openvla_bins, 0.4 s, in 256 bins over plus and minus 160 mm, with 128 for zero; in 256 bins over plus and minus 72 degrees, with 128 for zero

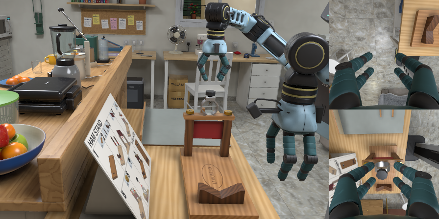R 173 -122 1135, -3 95 32, 100 3 2, 38, tips 19 -27 131, 19 27 131, -19 28 131, -19 -27 131. L 239 109 615, -3 95 32, -2 -32 95, 46, tips 19 31 131, 19 -31 131, -19 -31 131, -19 31 131. Base. Camera 573, 3 -95 -32

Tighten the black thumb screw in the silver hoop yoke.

139 103 175 128 128 128 87 128 128 128 128 128 128 128 128 128 128 128 128 128 127 129 128 128 128 104 128 128 128 128 128 128 128 128 128 128 128 128 128 128 128
